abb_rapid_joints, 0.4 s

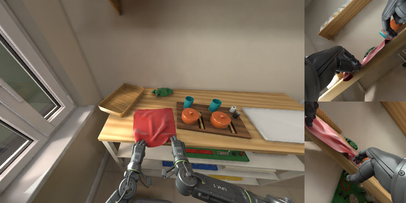R joints 17 42 -74 128 -44 -75 81, 405 -92 855, 58 0 -82, 81 8 58, 44, tips 13 11 104, 20 68 105, 5 68 105, -8 34 55, -18 33 50. L joints -26 15 -32 119 -98 -28 95, 392 66 866, 81 -11 -57, -57 8 -82, 0, tips 12 -35 106, 21 -38 104, 7 -44 107, -8 -34 52, -17 -33 47. Torso joints 739. Base. Head 4 42. Camera 133 6 1416, 74 5 -67, 7 -100 0
T_ROB_R: MoveAbsJ [16.9,42.0,-74.3,128.1,-44.5,-75.4,81.3], vmax, fine, tool0;
T_ROB_R: g_MoveTo 44.2;
T_ROB_R: Set_thumb [12.6,10.9,104.5];
T_ROB_R: Set_index [19.8,67.6,105.3];
T_ROB_R: Set_middle [5.3,67.7,105.1];
T_ROB_R: Set_ring [-8.3,33.7,55.4];
T_ROB_R: Set_little [-18.0,32.9,50.1];
T_ROB_L: MoveAbsJ [-26.3,14.8,-32.4,119.5,-97.8,-27.7,94.7], vmax, fine, tool0;
T_ROB_L: g_MoveTo 0.0;
T_ROB_L: Set_thumb [12.0,-34.5,105.5];
T_ROB_L: Set_index [20.7,-38.3,104.3];
T_ROB_L: Set_middle [6.7,-43.9,107.3];
T_ROB_L: Set_ring [-8.2,-34.0,52.2];
T_ROB_L: Set_little [-17.3,-33.4,46.8];
Set_torso [739.0];
Set_base [0.0,0.0,0.0];
Set_head [4.0,41.9];

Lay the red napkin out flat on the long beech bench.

T_ROB_R: MoveAbsJ [16.9,42.0,-74.3,128.0,-44.2,-75.4,81.3], vmax, fine, tool0;
T_ROB_R: g_MoveTo 42.4;
T_ROB_R: Set_thumb [12.5,10.6,104.4];
T_ROB_R: Set_index [19.6,64.4,105.2];
T_ROB_R: Set_middle [5.2,67.5,105.6];
T_ROB_R: Set_ring [-8.7,33.6,55.7];
T_ROB_R: Set_little [-17.0,33.1,50.3];
T_ROB_L: MoveAbsJ [-27.0,13.6,-31.3,121.1,-93.7,-25.5,89.8], vmax, fine, tool0;
T_ROB_L: Set_thumb [15.8,-61.4,93.1];
T_ROB_L: Set_index [15.5,-27.8,98.8];
T_ROB_L: Set_middle [3.0,-27.0,98.1];
T_ROB_L: Set_ring [-8.2,-34.0,49.0];
T_ROB_L: Set_little [-17.4,-33.5,44.0];
Set_base [0.1,0.0,0.0];
